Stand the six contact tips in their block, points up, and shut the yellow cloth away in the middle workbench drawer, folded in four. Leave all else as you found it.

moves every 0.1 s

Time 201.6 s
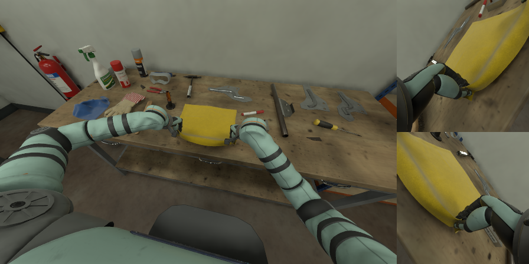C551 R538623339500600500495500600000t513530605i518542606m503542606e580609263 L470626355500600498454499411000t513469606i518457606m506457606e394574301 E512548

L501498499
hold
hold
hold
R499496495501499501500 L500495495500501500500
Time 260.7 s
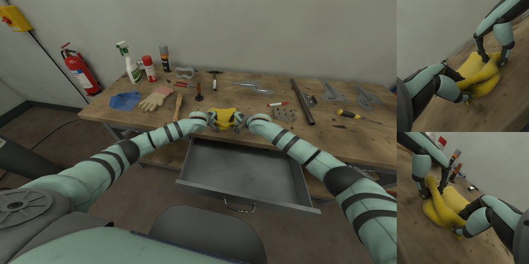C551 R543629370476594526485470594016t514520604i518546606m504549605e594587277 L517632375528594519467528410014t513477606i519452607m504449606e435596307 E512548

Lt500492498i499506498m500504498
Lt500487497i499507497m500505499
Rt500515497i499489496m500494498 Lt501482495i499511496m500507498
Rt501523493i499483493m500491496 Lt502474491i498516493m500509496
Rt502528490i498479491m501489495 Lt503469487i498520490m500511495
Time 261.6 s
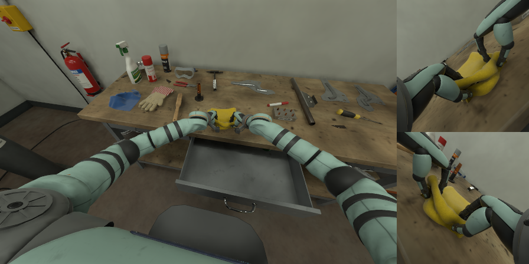C551 R544629369476594525485471594011t515522604i517544606m504547605e594587277 L517631375528594519467528410008t513473605i519453606m503452605e435596307 E512548

R501492499t501528489m500489495 L499489498
R501487497t501529489m500489495 L499485496
R500484494i498479490 L499482494
R500482493 L498481494e495494504
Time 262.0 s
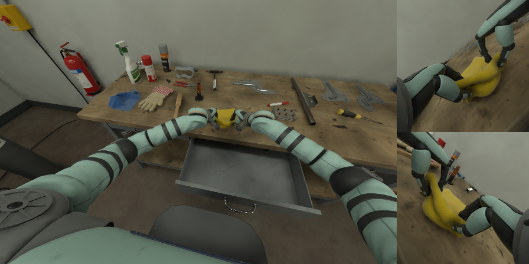C551 R544623367476594526485471594010t515522605i518544606m503546605e596586275 L517625373528594519467528410008t513473605i519453606m503452605e433595306 E512548

R500482494t501530488m501489495 L497482495e495494505
R500484495 L496485496e496496503
R500490497i497479489 L498491498m501510496e498497502
L499496499
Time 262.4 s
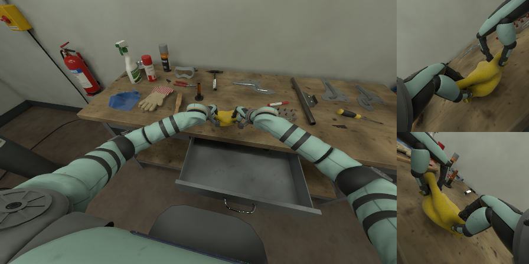C551 R544618366476594526485470594010t515522605i518543606m503545606e599584275 L516620372528594519467528410007t513473605i519453606m502453605e431593308 E512548

Li497521491
Rt501531488m501489495 Lt503470487i497521490
R500498498 L499498498
R500494494501500500500 L499494494501500500500i497521490
R501490489502501500500 L499490490502501500500m502510495
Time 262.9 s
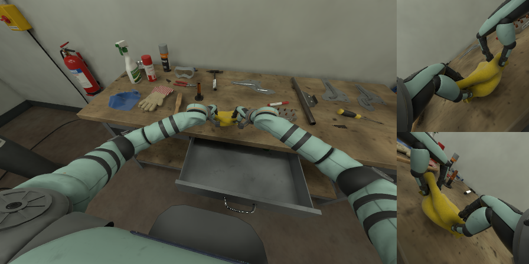C551 R544617365476594526485470594009t515522605i518543606m501544606e599584274 L516619371528594519467528410007t513473605i519454606m502453606e431594307 E512548

R501486483502502499500t501532487i496479489 L499485487502502500500
R501483479502501499500 L498483484502502500500m501510495
R500482479503501500500e512498490 L499484482503501500500i497522490
R500483479502502500500 L500485482503502500500
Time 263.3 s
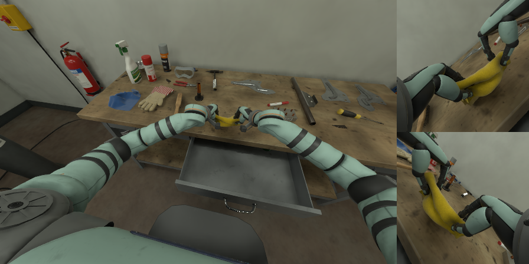C551 R544611357477593530487466593009t515522605i519543606m501544606e604584270 L516613365529593522465532412007t514473605i519453607m504453606e428594307 E512548

R500485478502502500500 L500486481502502500500
R500488476502502500500i496478489 L500489478502502500500
R501491475502502499500 L501491476502503499500
R502493475503503499500m503489494 L502493476503503500500
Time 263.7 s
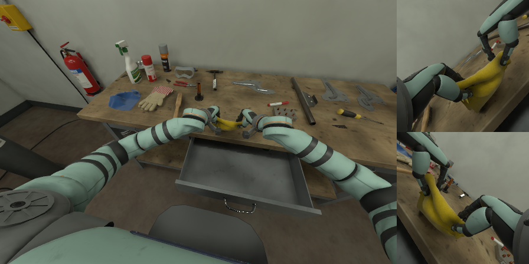C551 R544606347479592534490464593009t515522605i518543606m501544606e608586264 L516608356530592524462535414007t514473605i518454607m503453606e426596304 E512548

R503496475503503499500 L502498476503503500500t502469486e496505494
R502501475502502500500t501532487 L502504477502503500500e495506493
R501508478502502500500 L502511481502503500500e496509491
R501515482502503499500 L502516484502502500500e497510490
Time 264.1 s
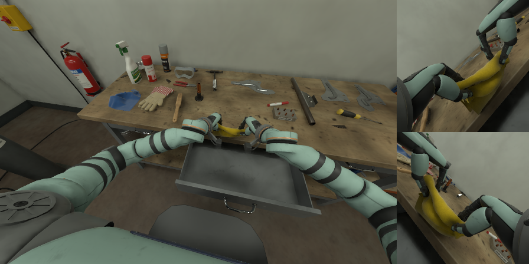C551 R545607337480590538494460591009t515522605i518543606m504544606e610591256 L518610347532591527459539418007t514473605i518453607m503453606e425600301 E512548

R501520487502502499500 L502519489502502500500e497509491
R501522491 L501522493e497507491
R501523495501500500500 L500523496e497507492
R500523498 L500523498e498506492
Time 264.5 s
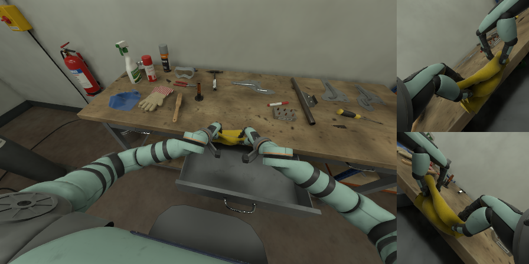C551 R546617334482590541495458591009t515522605i518543606m504544606e609597249 L519620344532590528457540419007t514473605i518453607m503453606e424604297 E512548

R500523499 L499525499e498506493
R500523499 L499524500e498505493
R500524500 L499523499e499506493
R500523500 L499521499e500505494
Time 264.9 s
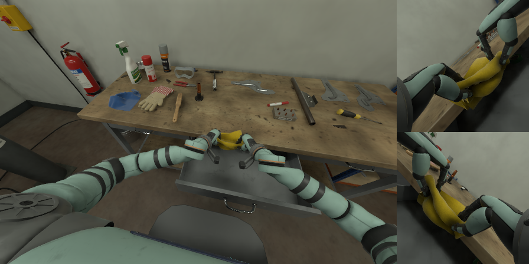C551 R546629334482589541495458591009t515522605i518543606m504544606e607601246 L519631344532591528457540419007t514473605i518453607m503453606e423606294 E512548

R501517499 L500516499e500504496
R501511498 L500510499
hold
R500500499 L499501500
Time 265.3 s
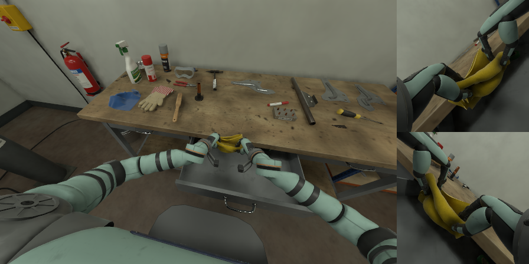C551 R546634333482589541495458591009t515522605i518543606m504544606e605603244 L519636344532590528457540419007t514473605i518453607m503453606e424608292 E512548

hold
hold
R499496495498501500500 L497497495499500500500
R497494490497500500500 L496495490497500500500
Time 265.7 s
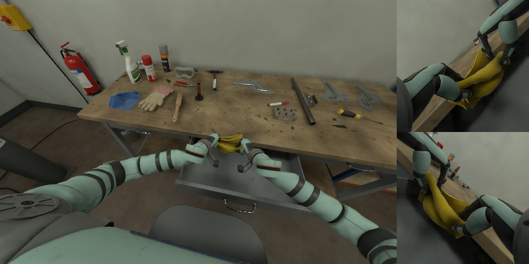C551 R546634333482590540496459591009t515522605i518543606m504544606e605603244 L519636343532591527457540419007t514473605i518453607m503453606e423608292 E512548

R496493484496500501500 L495494486495500501500
R497492480494500501500 L495493482494500502500
R497493479493500501500e508493497 L494494480494500502500
R497494479493500501500 L493495480493500502500m501510495
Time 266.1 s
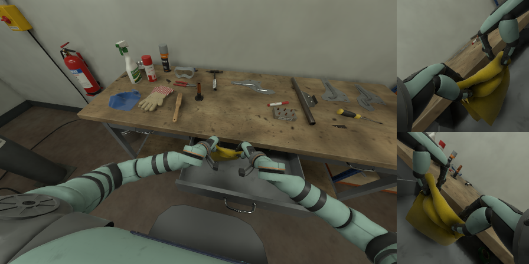C551 R544632325480592532497466594009t515522605i518543606m504544606e608602242 L517634335531593520457532416007t514472605i518453607m503453606e422609290 E512548

R497495479493500501500 L494494481493500502500e496500498
R496496480493500501500 L494494481494500501500e497501498
R497496484495500501500 L495496485495500501500
R498497488496500500500 L496498489496500501500
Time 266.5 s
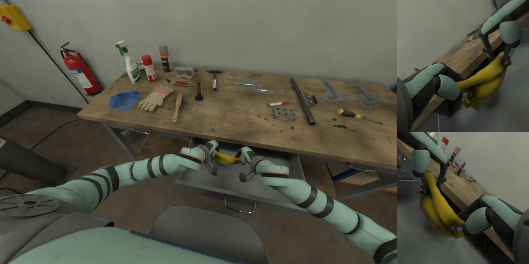C551 R542630317478595524498475597009t515522605i518543606m504543606e609601240 L515632327529595511456524413006t514472605i518453607m505453606e421610288 E512548

L497498494
R500498498499499500500 L498498498499500501500
hold
L499499500
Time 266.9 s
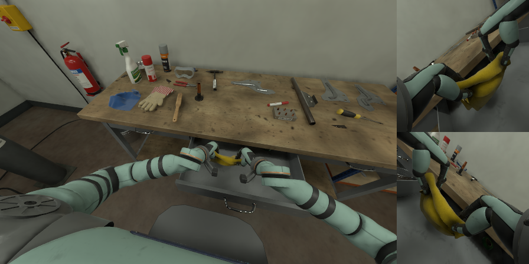C551 R542630316478595522497477597009t515522605i518542606m504543606e610601240 L514632326529595509456521413006t514472605i518454607m505453606e421610288 E512548

hold
hold
hold
hold
